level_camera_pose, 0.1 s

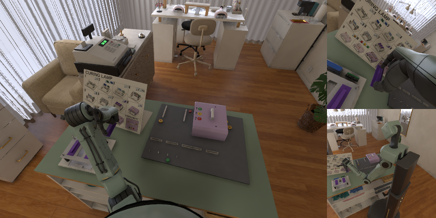R -266 619 480, -1 100 1, 26 -1 97, 35, tips 20 18 149, 20 91 150, 8 54 75, -13 51 67. Base. Camera 781, 0 72 70, 100 0 0
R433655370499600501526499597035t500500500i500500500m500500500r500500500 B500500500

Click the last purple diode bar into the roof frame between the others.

R420657363499600501526499597020t501524496i502478496
